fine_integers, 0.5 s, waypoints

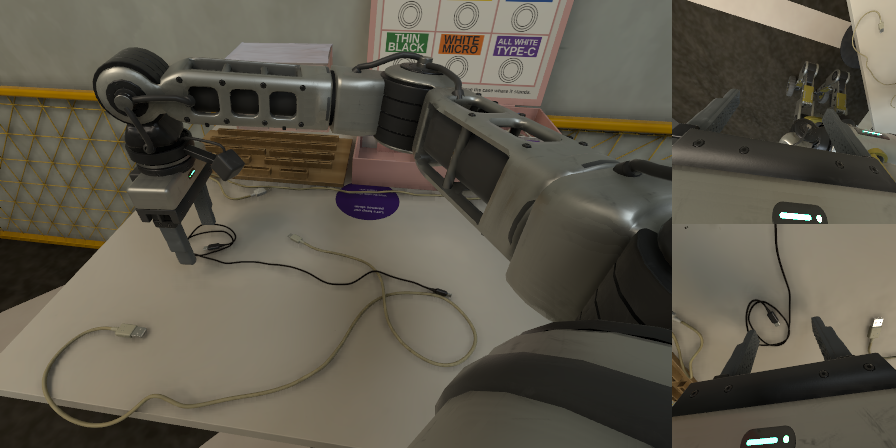R 488 -113 41, 0 0 -100, -73 68 0, 70. L 234 330 411, 0 0 -100, 0 -100 0, 110. Base. Head -40 42. Camera 104 -54 363, 57 -48 -67, -64 -77 0
48842,-11334,4084,-12551,28769,41,7018,23365,32975,41143,31394,24,37,11000,0,0,0,-6956,7328

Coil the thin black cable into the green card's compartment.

48433,-12169,1935,-12551,28762,36,4818,23356,32975,41126,31393,17,33,11000,0,1,2,-6947,7324
